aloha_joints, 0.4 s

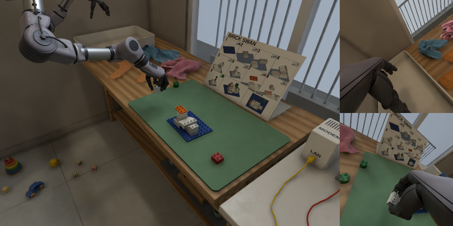R joints -30 45 107 7 -50 61, 350 -513 106, 0 0 -100, 85 -53 0, 26, tips 15 26 124, 22 67 125, 5 67 125, -12 43 55, -28 40 51. L joints -1 3 135 3 -97 3, 414 279 262, 0 0 -100, -100 0 0, 96, tips 15 12 123, 26 -105 124, 5 -106 125, -16 -106 122, -40 -102 103. Torso joints 545. Base. Camera -115 -1288 631, 46 66 -60, 82 -57 -1
[-0.017, 0.061, 2.355, 0.048, -1.692, 0.047, 1.00, 0.015, 0.012, 0.123, 0.026, -0.105, 0.124, 0.005, -0.106, 0.125, -0.016, -0.106, 0.122, -0.040, -0.102, 0.103, -0.516, 0.782, 1.868, 0.115, -0.868, 1.063, 0.27, 0.015, 0.026, 0.124, 0.022, 0.067, 0.125, 0.005, 0.067, 0.125, -0.012, 0.043, 0.055, -0.028, 0.040, 0.051, 0.545, 0.000, 0.000, 0.000]

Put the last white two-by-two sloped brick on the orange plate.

[-0.016, 0.060, 2.355, 0.046, -1.692, 0.045, 1.00, 0.015, 0.012, 0.123, 0.026, -0.105, 0.124, 0.005, -0.106, 0.125, -0.016, -0.106, 0.122, -0.040, -0.102, 0.103, -0.616, 1.020, 1.767, 0.377, -0.522, 0.843, 0.12, 0.017, 0.047, 0.117, 0.021, 0.057, 0.123, 0.005, 0.055, 0.121, -0.012, 0.042, 0.056, -0.027, 0.039, 0.052, 0.545, 0.000, 0.000, 0.000]
